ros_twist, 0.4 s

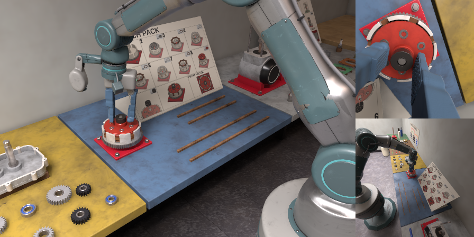R 630 133 94, 7 6 -100, 73 68 9, 38. Base. Camera -58 589 584, 59 -62 -52, -72 -69 1

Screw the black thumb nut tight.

twist: {linear: {x: -0.036, y: 0.008, z: 0.000}, angular: {x: 0.00, y: -0.01, z: 2.17}}
gripper: {position: 0.038}
cmd_vel: {linear: {x: 0.000, y: 0.000}, angular: {z: 0.000}}
